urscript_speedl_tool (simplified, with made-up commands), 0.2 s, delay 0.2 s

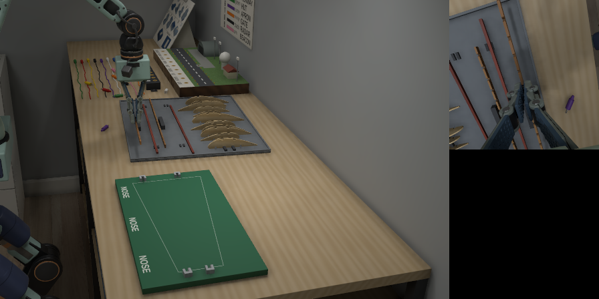R -247 612 1552, 2 100 1, -97 2 -23, 3. Base. Camera 1537, 1 42 91, 100 -3 0

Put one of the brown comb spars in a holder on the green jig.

speedl(in_tool([0.226, -0.006, -0.044, 0.02, -0.03, -0.04]), a=5)
rq_move(255)
set_base([0.000, 0.000, 0.00])
